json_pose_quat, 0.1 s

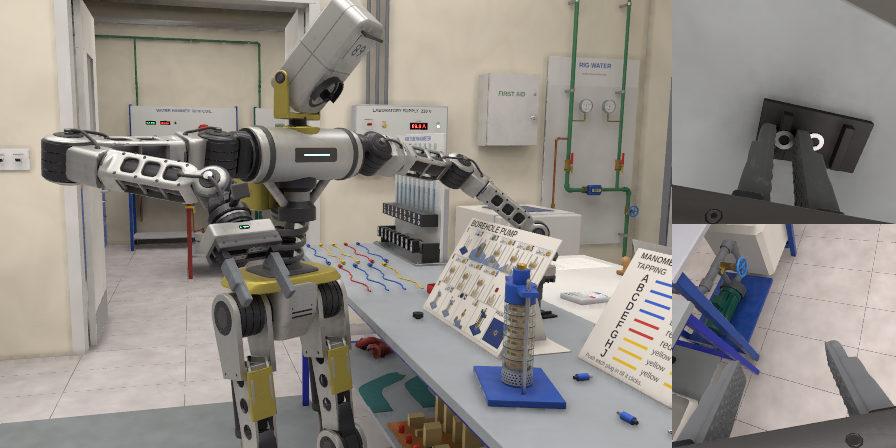R 454 -360 257, 72 1 -69, 1 -100 0, 65. L 265 669 24, 0 0 -100, 96 -27 0, 15. Base. Camera 1182 -833 476, -76 63 -13, 64 77 1
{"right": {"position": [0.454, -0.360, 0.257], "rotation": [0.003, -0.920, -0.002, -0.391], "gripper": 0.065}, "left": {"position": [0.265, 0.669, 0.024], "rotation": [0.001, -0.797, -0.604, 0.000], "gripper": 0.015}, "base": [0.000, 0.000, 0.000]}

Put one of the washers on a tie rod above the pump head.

{"left": {"position": [0.265, 0.669, 0.027], "gripper": 0.010}}
